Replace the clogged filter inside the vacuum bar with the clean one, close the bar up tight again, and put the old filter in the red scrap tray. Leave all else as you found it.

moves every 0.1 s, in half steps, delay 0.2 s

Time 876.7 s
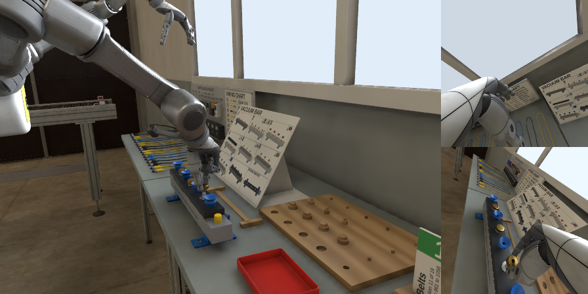C515 R483579455500600499535501594011t516532634i517570635m507548568r489547560e420474389 L459479588501600502415502447104t509510633i525388635m506387635r489387631e365449619

Rt499511497
R497498499t499511497
R497500499t499511497
Rt499511497
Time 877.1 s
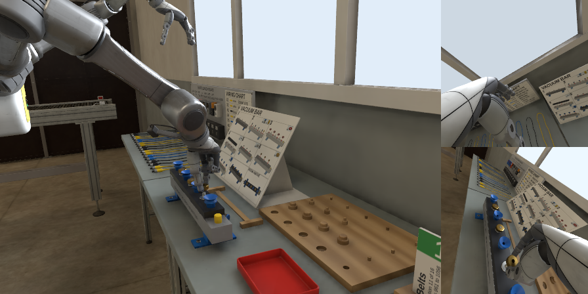C515 R483579455500600500535501594011t516532634i517570635m507548568r489547560e420474389 L459479588501600502415502447104t509510633i525388635m506387635r489387631e365449619

R497500499t499511497
R497502499t499511497
R496504501t499511497
R496504501t499511497
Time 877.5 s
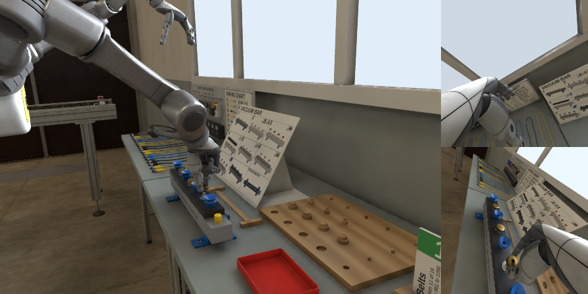C515 R483579455500600500535501594011t516532634i517570635m507548568r489547560e420475389 L459479588501600502415502447104t509510633i525388635m506387635r489387631e365449619

R497502499t499511497
R498502501t499511497
R498504501t499511497
R496504501t499511497
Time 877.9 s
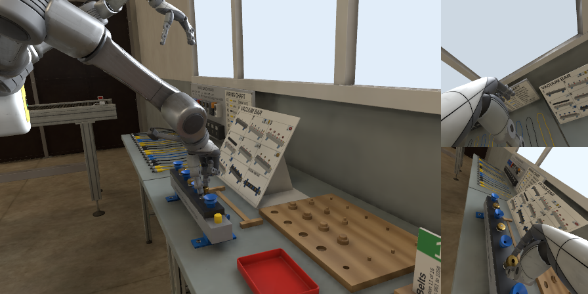C515 R483581454500600500535501594011t516532634i517570635m507548568r489547560e421475389 L459479588501600502415502447104t509510633i525388635m506387635r489387631e365449619

R496504501t499511497
R496502501t499511497
R497502499t499511497
Rt499511497
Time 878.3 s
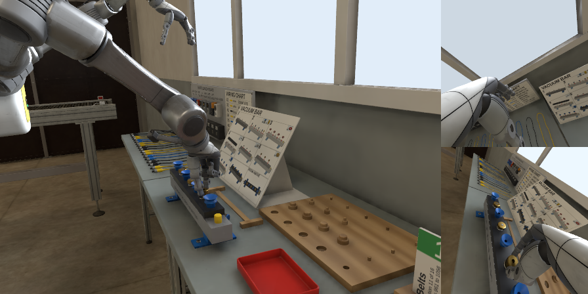C515 R483582454500600500535501594011t516532634i517570635m507548568r489547560e421476390 L459479588501600502415502447104t509510633i525388635m506387635r489387631e365449619

R496496501t499510497
Rt498510497
Rt498510497
Rt498510497
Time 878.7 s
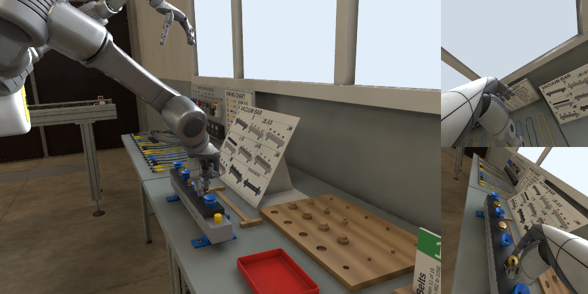C515 R483582454500600500535501594011t516532634i517571635m507548568r489547560e421476390 L459479588501600502415502447104t509510633i525388635m506387635r489387631e365449619

Rt498510497
R497496499t498510497
R497496499499504498500t498510497
R497498499499514498500t498510497
R499500498499526498500t498510497
R498502497500538500500t498510497
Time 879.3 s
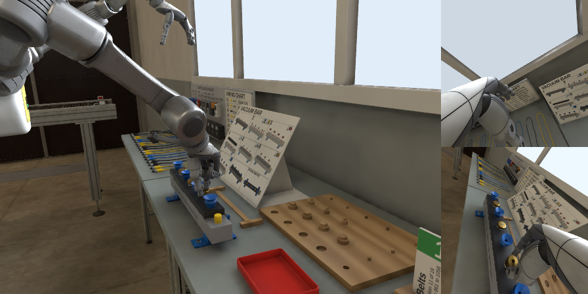C515 R483582454500600499539501592011t516532634i517571635m507548568r489547560e421475389 L459479588501600502415502447104t509510633i525388635m506387635r489387631e365449619

R491510487501548504500t498510498
R492510481499552506500t498510498
R495496493496556498500t498508498
R497492507498570494500t497504499
